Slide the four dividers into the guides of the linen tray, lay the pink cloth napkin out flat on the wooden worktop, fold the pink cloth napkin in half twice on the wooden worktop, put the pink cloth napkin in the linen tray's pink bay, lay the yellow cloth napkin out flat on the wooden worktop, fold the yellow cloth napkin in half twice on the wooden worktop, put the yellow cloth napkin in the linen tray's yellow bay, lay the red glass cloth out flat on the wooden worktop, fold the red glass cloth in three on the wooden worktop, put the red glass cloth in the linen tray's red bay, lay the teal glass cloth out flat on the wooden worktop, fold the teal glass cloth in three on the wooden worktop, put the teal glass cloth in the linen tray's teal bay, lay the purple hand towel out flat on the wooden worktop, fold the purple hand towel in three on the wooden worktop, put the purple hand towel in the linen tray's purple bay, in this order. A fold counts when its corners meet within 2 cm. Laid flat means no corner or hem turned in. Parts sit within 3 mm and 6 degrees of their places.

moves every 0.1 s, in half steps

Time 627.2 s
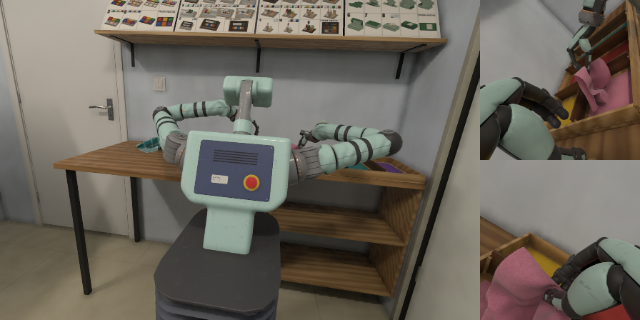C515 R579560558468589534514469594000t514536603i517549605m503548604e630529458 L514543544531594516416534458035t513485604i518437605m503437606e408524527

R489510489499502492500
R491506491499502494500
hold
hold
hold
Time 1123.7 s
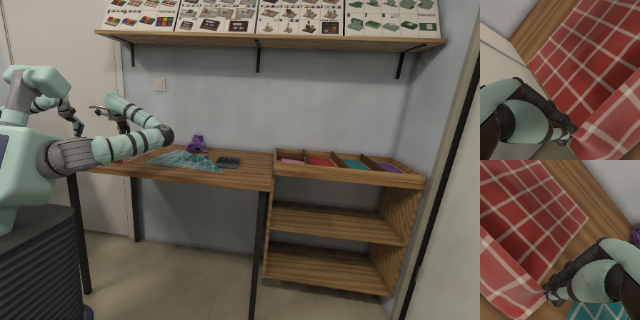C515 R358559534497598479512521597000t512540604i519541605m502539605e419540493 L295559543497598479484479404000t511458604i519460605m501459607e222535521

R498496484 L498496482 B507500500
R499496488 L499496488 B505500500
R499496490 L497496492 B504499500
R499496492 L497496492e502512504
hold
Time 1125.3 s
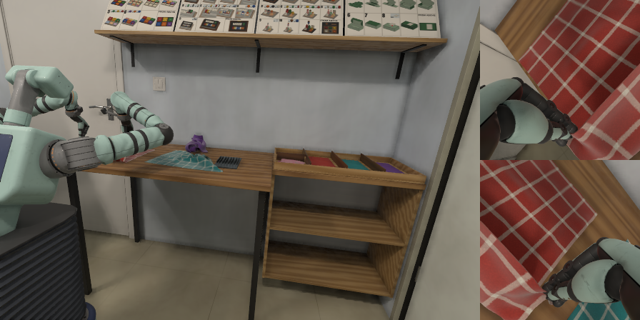C515 R358560541496594466512535593000t512541604i519541605m502539605e417540498 L297560550494594466485465407000t511458604i519460605m501459607e226536525

R507504537480500502500 L507502537480500502500
R507506537480500502500 L505506538480500504500
R504512536480500502500 L505510538480500504500m503511494
R504516534482500502500 L504514536482500502500
R504516534484500502500e470502520 L506516532486500502500
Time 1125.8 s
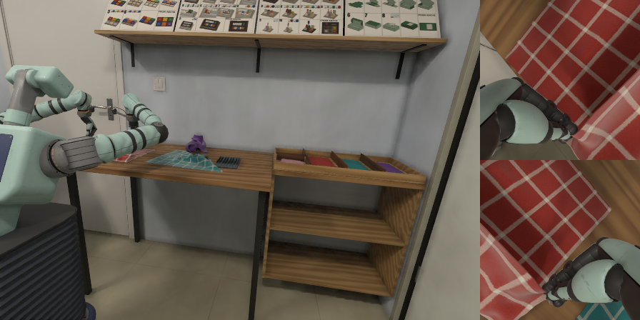C515 R360563551493585448511553584000t512541604i519541605m502539605e410539503 L298563561491585448486448416000t511458604i519459605m505457608e235537529

R504518534484500502500 L504518530486500504500
R506518534486500502500 L504518532484500502500
R506518530486500502500 L504518532484500502500
R505520526486500502500 L503518528486500504500
R503516522488500501500 L505514522490500503500
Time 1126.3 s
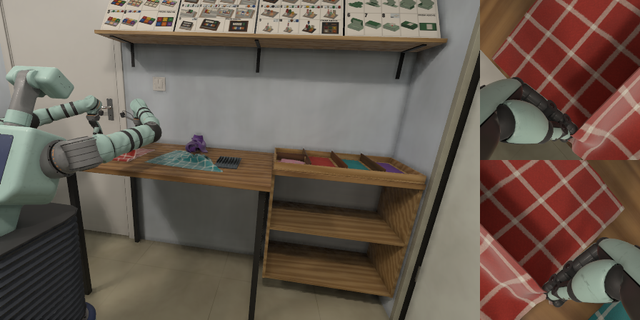C515 R361569560492576435509565575000t512541604i519541605m502539605e401540508 L299569569489576436488435425000t511458604i519460605m505457608e246539531

R502512518492500501500 L504510516494500501500
R501504508 L501504508496500500500
hold
hold
hold
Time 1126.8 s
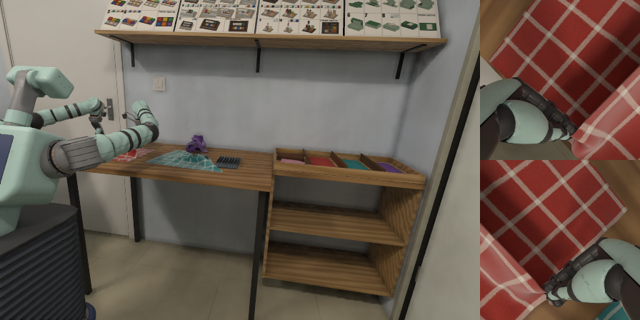C515 R362570562491574434509567574000t512541604i519541605m502539605e397540509 L300570571489574434488433427000t510458604i519460605m505456608e250539532

hold
hold
hold
hold
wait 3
R500498498 L500498498
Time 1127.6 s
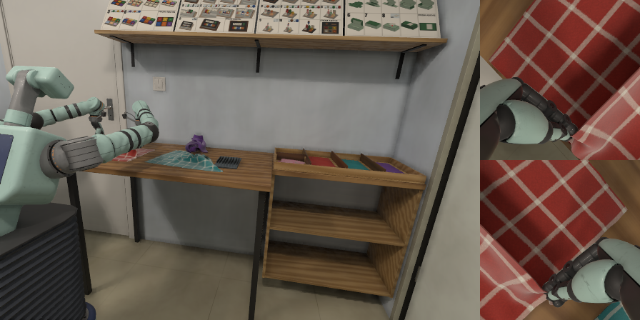C515 R362571562491574434509567574000t512541604i519541605m502539605e397540509 L300570571489574434488433427000t510458604i519460605m505455609e250539532

R498500500 L498502500
R496504502498500500500 L496506502
R497508504 L495510505500500500500e516520502
R497510506498500498500 L495512507498500500500e518522502
R497510508496500498500 L495514507
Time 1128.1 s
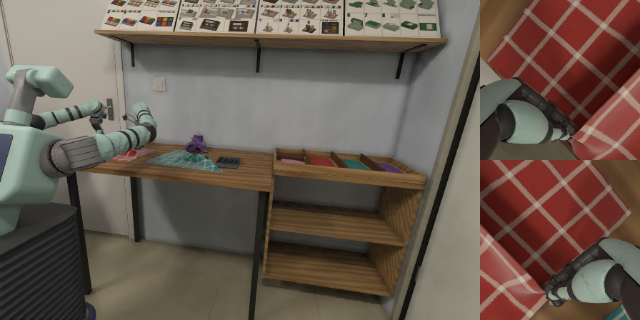C515 R361573563492573432509568573000t512541604i519541605m502539605e394541510 L299573573489574433488432427000t510458604i519460605m505455609e252542532

R497512510 L493516507498500500500
R497512508 L495514507
R498512504 L497514506
R500512504502500500500 L497512506504500502500
R502512504504500500500 L499510506506500499500
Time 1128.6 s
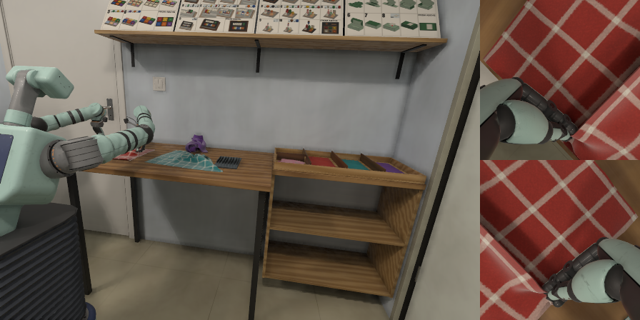C515 R360578567492573432509569572000t512541604i519541605m502539605e390544512 L298578576489574433488432427000t510458604i519460605m505455609e253545532

R502510504506500499500 L498508504
R502506502 L498508500502500500500
R502502498 L500504498
L500498498502500500500
hold
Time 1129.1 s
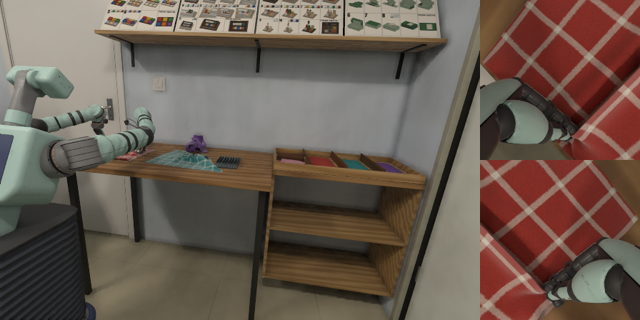C515 R361579568492574433510567574000t512541604i519541605m502539605e390546512 L298580578489575435488434426000t510458604i519460605m505455609e253547532

hold
hold
R502496500
R500496502502500500500 L500494500502500500500t505481491
R500494502508500499500t503514494i497490495m502497498 L500492502506500499500t504488495i498508496m499510494
R500494500512500501500t502506498i498495498m501498499 L502492500510500499500t503496498i499504498m498507495
